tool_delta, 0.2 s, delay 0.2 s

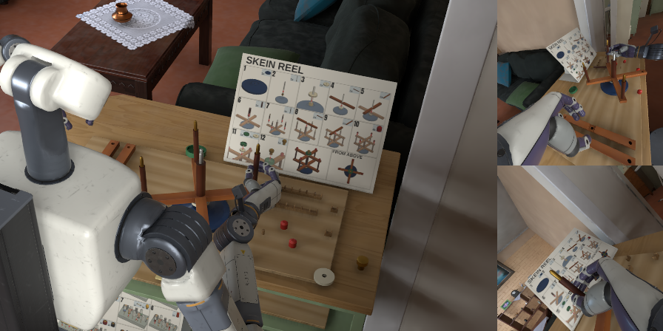R 79 1055 1265, -24 3 97, 97 -3 25, 8, tips 15 34 124, 23 58 125, 6 57 125, -11 43 56, -22 42 51. L -359 997 1344, 16 94 -31, -88 0 -47, 35, tips 15 -22 124, 24 -72 125, 6 -72 126, -10 -40 66, -21 -39 60. Base. Camera 1928, 4 64 77, 100 -6 0

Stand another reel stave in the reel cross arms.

R486500501500498498492t499516495i500494498m499491495r500500500l501500500 L500500500500500500501t500500500i500500500m500500500r500500499l500500500 B500500500
